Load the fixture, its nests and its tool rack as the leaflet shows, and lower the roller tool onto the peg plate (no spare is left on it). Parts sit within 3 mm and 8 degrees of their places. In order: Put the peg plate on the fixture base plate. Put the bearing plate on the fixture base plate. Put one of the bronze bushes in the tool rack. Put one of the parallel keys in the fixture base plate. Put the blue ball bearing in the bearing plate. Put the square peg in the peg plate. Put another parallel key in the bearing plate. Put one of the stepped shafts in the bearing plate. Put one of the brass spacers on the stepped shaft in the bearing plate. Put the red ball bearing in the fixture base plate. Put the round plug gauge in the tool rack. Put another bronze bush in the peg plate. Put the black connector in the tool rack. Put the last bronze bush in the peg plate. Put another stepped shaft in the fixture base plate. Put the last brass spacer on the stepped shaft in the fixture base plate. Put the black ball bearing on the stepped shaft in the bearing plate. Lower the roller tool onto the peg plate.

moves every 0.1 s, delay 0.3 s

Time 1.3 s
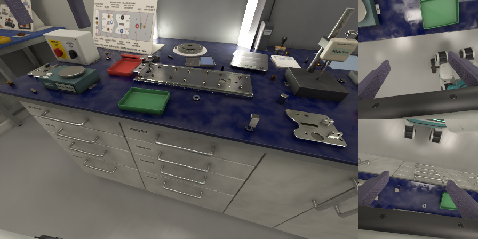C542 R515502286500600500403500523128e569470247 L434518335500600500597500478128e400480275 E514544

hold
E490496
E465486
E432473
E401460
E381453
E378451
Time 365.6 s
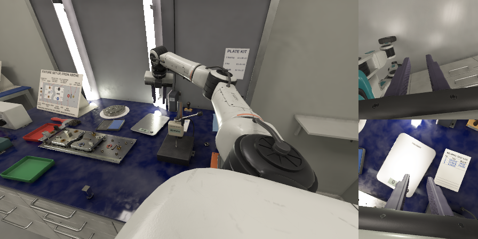C530 R470587437489593534599512499039e527538361 L411585198499600500407499538035e420528124 E431532

R507500502
hold
R500500500500500499500
hold
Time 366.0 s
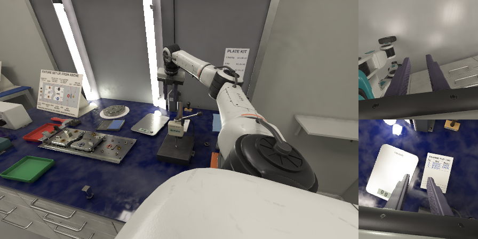C530 R483585443491593535598515486039e531538360 L411585198499600500407499538035e420528124 E431532

hold
R516502504499506501500
R533504507498511502500
R540507505497513503500
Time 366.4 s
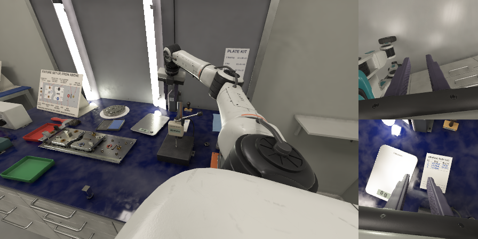C530 R483585443492593535598514486039e531538360 L411585198499600500407499538035e420528124 E431532

R539509501497514503500
R539510498497514502500
R539510497496513502500
R538510496496513502500
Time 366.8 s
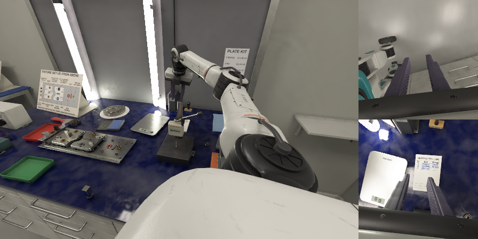C530 R495587445494594533595516472039e536539360 L411585198499600500407499538035e420528124 E431532

R538510494496514502500
R536510492496514502500
R534511490496514502500
R531514484495515502500e520507492 Le500500499
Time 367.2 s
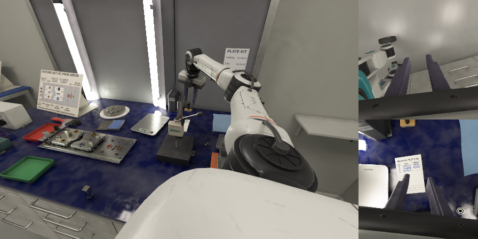C530 R512591444497596529586517452039e544541358 L411585198499600500407499538035e420528124 E431532

R527516478494515502500
R519518472494513502500
R514520468493512501500
R508521466493511501500
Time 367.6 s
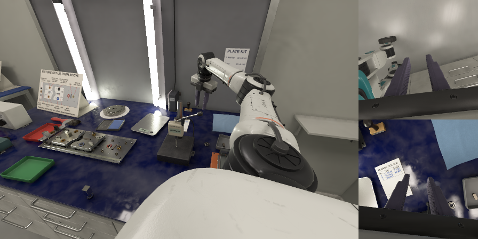C530 R527597439500597523572516433039e553543355 L411585198499600500407499538035e420528124 E431532

R503521465493510502500
R502521465493510502500e517508488
R503520466493509501500
R502517471494508501500
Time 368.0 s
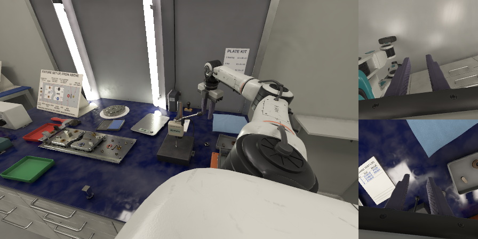C530 R534605426501599514558511419039e564546349 L411585198500600500407499538035e420528124 E431532

R503513475495507501500
R502509481496505501500
R501507487497503501500
R500504494498502501500
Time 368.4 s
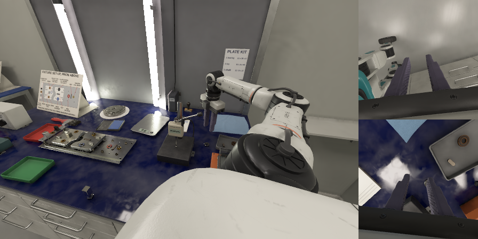C530 R535615412501600505546504411039e572549344 L411585198499600500407499538035e420528124 E431532

hold
hold
hold
hold
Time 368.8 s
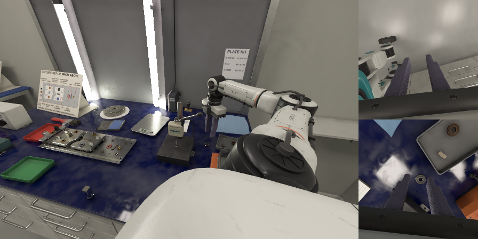C530 R536618406500600501540501408039e575550341 L411585198499600500407499538035e420528124 E431532

R499501499
R499504499
R498507497
R498509496
R497510496
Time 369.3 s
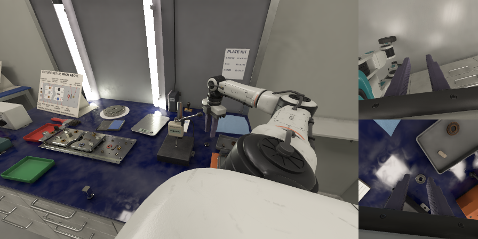C530 R535618405499600501540501408039e574550341 L411585198499600500407499538035e420528124 E431532

R496511495
R496512495
R497513496e500505500
R497513497
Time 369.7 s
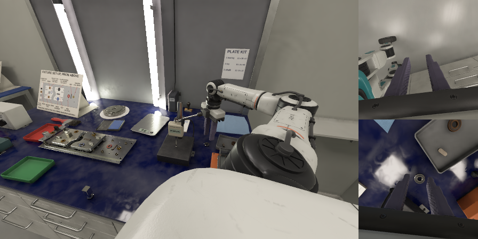C530 R534622404500600500540501408039e575550341 L411585198499600500407499538035e420528124 E431532

R497513497
R498511498
R500509499
R500507500
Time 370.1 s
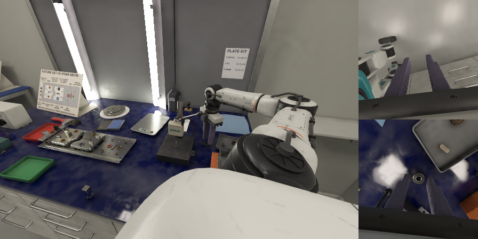C530 R533627402500600500540501408039e575551340 L411585198499600500407499538035e420528124 E431532

R500506500
hold
R500501500
hold
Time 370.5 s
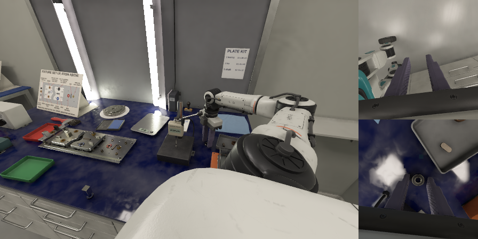C530 R532631401499600500540501408039e575551341 L411585198499600500407499538035e420528124 E431532

hold
R500500500500500500495
hold
hold
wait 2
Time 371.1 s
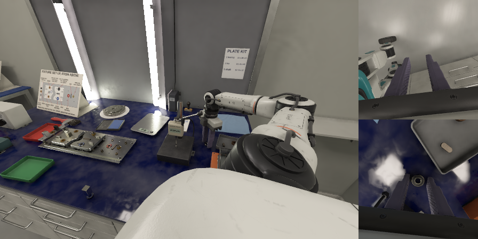C530 R532632401499600500540501408039e575551341 L411585198499600500407499538035e420528124 E431532

R500501500
hold
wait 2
R500500500500500500495
hold
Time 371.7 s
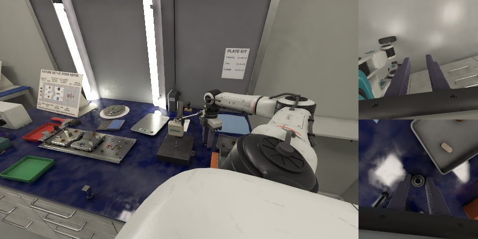C530 R532632401499600500540501408034e575551341 L411585198499600500407499538035e420528124 E431532

hold
hold
R500500500500500500495
hold
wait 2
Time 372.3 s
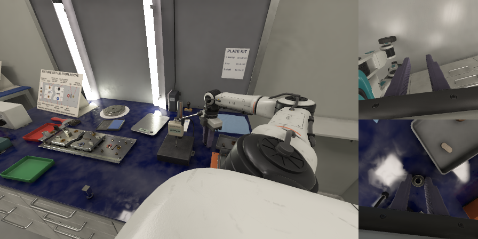C530 R532632401499600500540501408027e575551341 L411585198499600500407499538035e420528124 E431532

R500500500500500500495
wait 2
R500494500
R501487500
R501482501
R501477505e498500502
R502471512500499500500e495499505
R504467520501498499500e491496508
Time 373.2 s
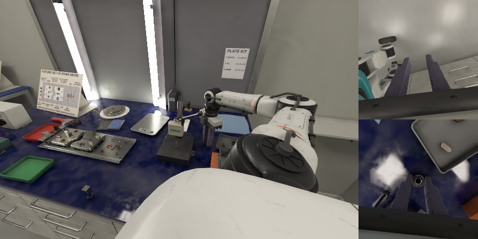C530 R532629401499600501540501408027e575550340 L411585198499600500407499538035e420528124 E431532

R503470527503495499500
R500475532505492499500
R499480534507490498500
R499481535508490498500
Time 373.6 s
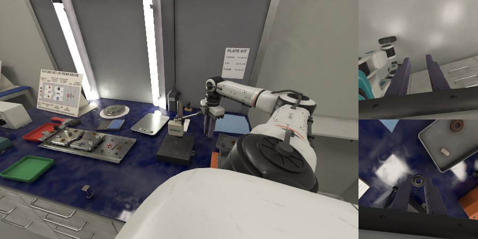C530 R534617407500600501542501409027e573549342 L411585198499600500407499538035e420528124 E431532

R500480536507490498500
R498479536507490498500
R493480534508488498500
R487481531508487498500
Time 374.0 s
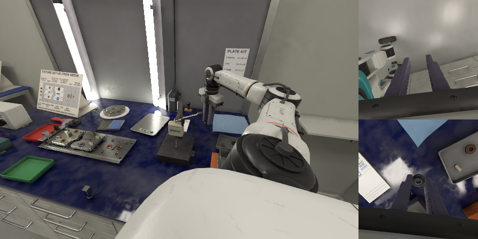C530 R533607421500600510554508416027e566546348 L411585198499600500407499538035e420528124 E431532

R478481526507486498500
R469482521507485497500
R465486515506485497500
R465491511505486498500
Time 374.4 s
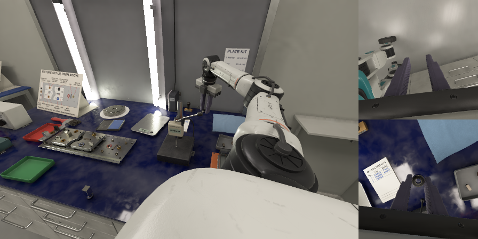C530 R530598436500598520568514428027e556543354 L411585198499600500407499538035e420528124 E431532

R464493509504486498500
R462493509504486498500
R460492507504487498500
R460491505504487498500
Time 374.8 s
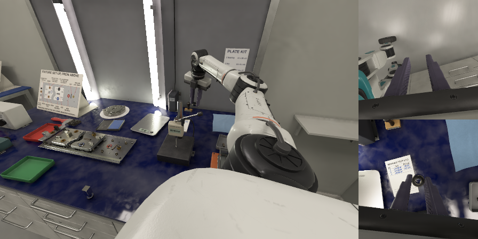C530 R516592443498596528583517447027e547541357 L411585198499600500407499538035e420528124 E431532

R461491502503486498500
R462492499502486498500
R462493495501487498500e479492502
R461495490500488498500
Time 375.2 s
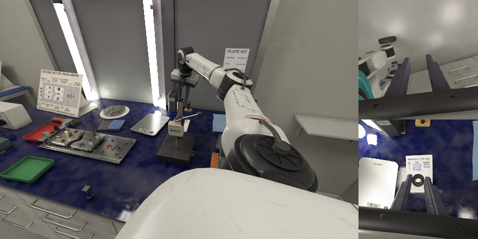C530 R498589446495595532593516467027e536540360 L411585198499600500407499538035e420528124 E431532

R463497484499490498500
R465501477497491498500
R469504472495492498500
R473507468493494498500
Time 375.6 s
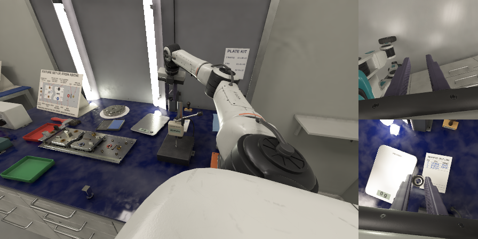C530 R481586444492594532598513486027e527537360 L411585198499600500407499538035e420528124 E431532

R476507468493495498500
R476506468493495498500
R477506468492496498500
R478506468492496498500
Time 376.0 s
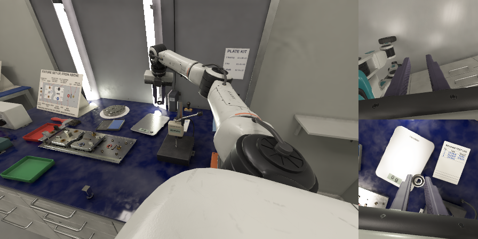C530 R467587432492596525600509497027e523537361 L411585198499600500407499538035e420528124 E431532

R480505471493496499500
R484504475495497499500
R488503482496498499500
R491502488497498499500
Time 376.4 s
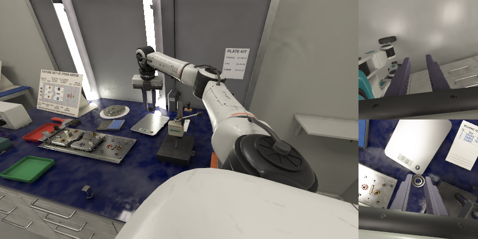C530 R457590418493599514600506503027e518537360 L411585198499600500407499538035e420528124 E431532

R495502494
hold
hold
hold
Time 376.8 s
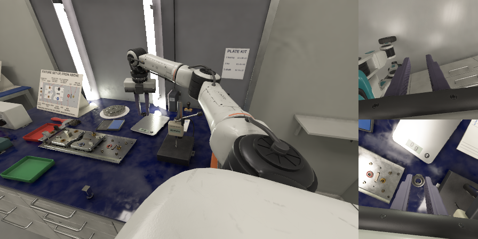C530 R452591409495600508600505507027e514537360 L411585198499600500407499538035e420528124 E431532

B502500505
B509500519
B516500535
R497500499 L498501499 B518501541
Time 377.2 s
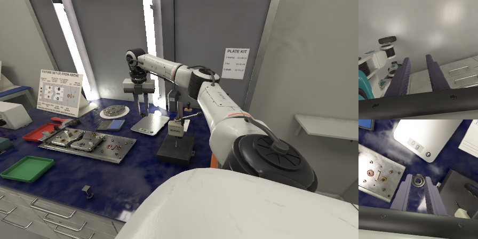C530 R451592409495600508600505507027e514537360 L411585198499600500407499538035e420528124 E431532

B515501534
R501499500 B508500517
R503499501 L502499501 B508500503
R503500502 B517500498
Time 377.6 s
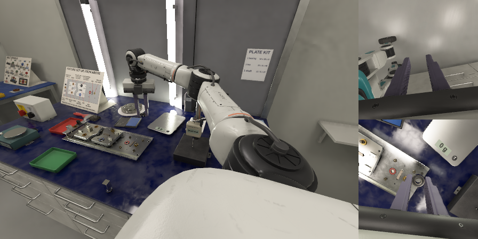C530 R451592408495600507600504507027e517537360 L411585197500600500407500538035e420528125 E431532

B532500498
B545500499
B553500500
B558500500
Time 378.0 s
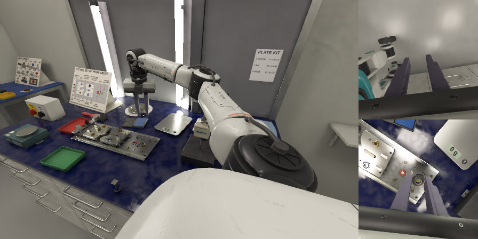C530 R451591409494600508600506507027e515537360 L411585198499600501407499538035e421528123 E431532

B559500499
B556500499
B550500500
B540500500
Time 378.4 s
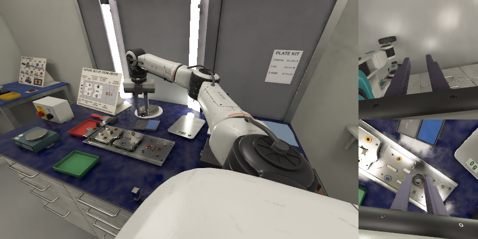C530 R451591409495600508600505507027e517537359 L411585198499600500407499538035e423528123 E431532

B528500500
B514500500
hold
hold
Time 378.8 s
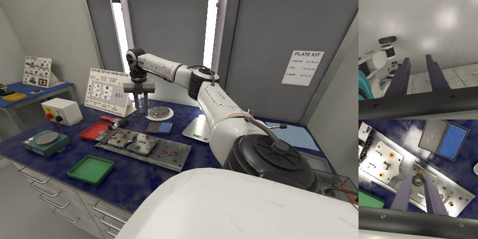C530 R451592409495600507600504507027e516537359 L411585198500600500407500538035e422528123 E431532

hold
hold
hold
hold
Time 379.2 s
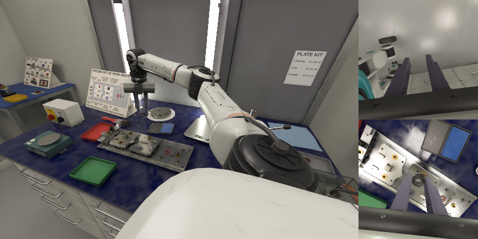C530 R451591409495600508600505507027e514537360 L411585198499600500407499538035e420528124 E431532

hold
E510504
E535515
E565529
E586538
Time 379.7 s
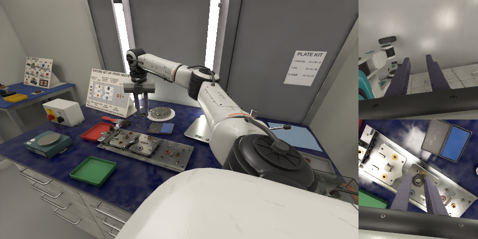C530 R451591409495600508600505507027e514537360 L411585198499600500407499538035e420528124 E431532

E586539
E564529
hold
hold
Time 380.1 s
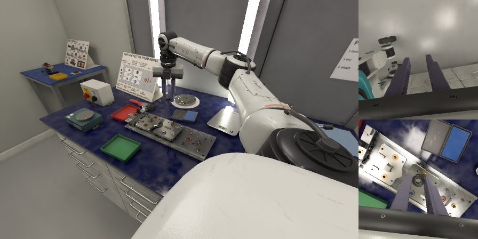C536 R492589415497600509599505485027e543535354 L406583218500600500418499557035e399526144 E444537

hold
hold
hold
hold
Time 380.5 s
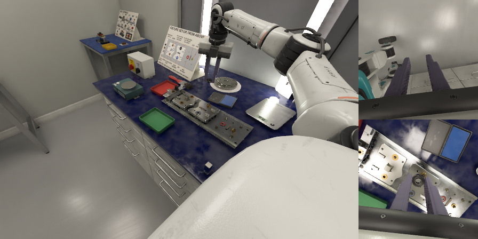C542 R532587413498600509593505464027e569533342 L406581239500600501432499574035e383524168 E457543

hold
R500503499
R501508497499500500500
R502513496498501500500
R502517495497501500500
R502522494497501500500
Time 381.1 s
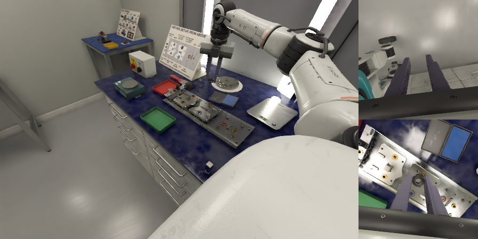C542 R533588412499600509593505464027e569533342 L406581239500600501433499574035e383524169 E457543

R502525493497501500500
R502523493497501500500
R502519494497501500500
R502514495498501500500
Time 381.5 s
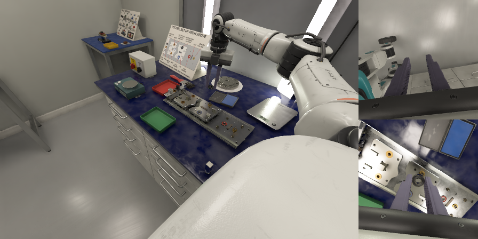C542 R534597410499600505592503462027e570536341 L406581239500600501433499574035e383524169 E457543

R501509495498501500500
R500504497
hold
R500500500
